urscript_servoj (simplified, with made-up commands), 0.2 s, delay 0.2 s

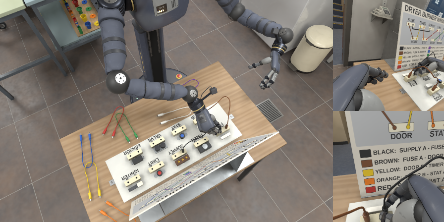R joints 72 26 -106 88 12 -51 142, 645 -40 57, 33 52 -79, 88 -47 6, 0, tips 16 36 124, 16 59 127, 7 44 68, -10 42 60, -21 40 54. L joints 17 31 2 88 88 -74 -1, 539 236 140, -15 -79 -59, -96 25 -9, 96, tips 15 12 123, 21 -106 124, 4 -106 125, -13 -107 122, -28 -104 102. Torso joints 765. Camera 941 -442 1131, -42 20 -89, 51 86 -4
right: servoj([1.2573, 0.4616, -1.8506, 1.5334, 0.2083, -0.8846, 2.4823])
right: rq_move(254)
right: set_thumb([0.016, 0.036, 0.124])
right: set_index([0.016, 0.059, 0.127])
right: set_middle([0.007, 0.044, 0.068])
right: set_ring([-0.010, 0.042, 0.060])
right: set_little([-0.021, 0.040, 0.054])
left: servoj([0.2932, 0.5484, 0.0436, 1.5396, 1.5335, -1.2909, -0.0107])
left: rq_move(0)
left: set_thumb([0.015, 0.012, 0.123])
left: set_index([0.021, -0.106, 0.124])
left: set_middle([0.004, -0.106, 0.125])
left: set_ring([-0.013, -0.107, 0.122])
left: set_little([-0.028, -0.104, 0.102])
set_torso([0.765])

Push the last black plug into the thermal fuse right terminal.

right: servoj([1.2468, 0.4600, -1.8496, 1.5276, 0.1984, -0.8820, 2.4867])
right: rq_move(255)
right: set_thumb([0.017, 0.047, 0.121])
right: set_index([0.018, 0.048, 0.123])
right: set_middle([0.007, 0.044, 0.065])
right: set_ring([-0.010, 0.042, 0.059])
right: set_little([-0.021, 0.041, 0.053])
left: servoj([0.2944, 0.5481, 0.0429, 1.5379, 1.5333, -1.2910, -0.0110])
